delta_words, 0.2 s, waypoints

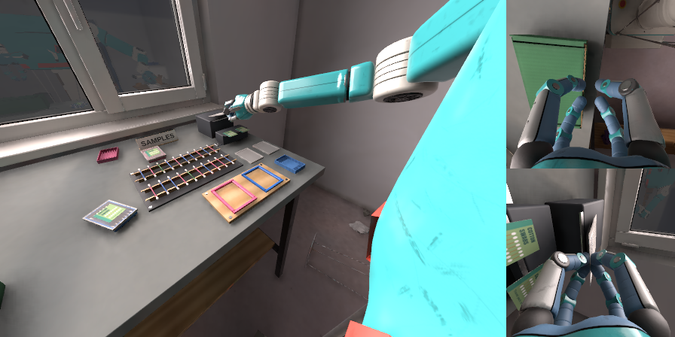R -89 194 652, -66 39 65, 30 -65 70, 2, tips 0 -8 122, 7 0 121, 0 7 121, -8 0 122. L -321 143 -36, 2 100 7, 100 -3 5, 21, tips 0 17 123, 18 0 123, 0 -17 123, -18 0 123. Base. Head -48 35. Camera 1042, 0 57 82, 100 0 0

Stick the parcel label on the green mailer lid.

R right 16 up 18 near 16 tipaway 0 close 2t500504498i493500497m500496498r506500497 L right 0 open 1t500500500i500500500m500500500r500500500 B500500500
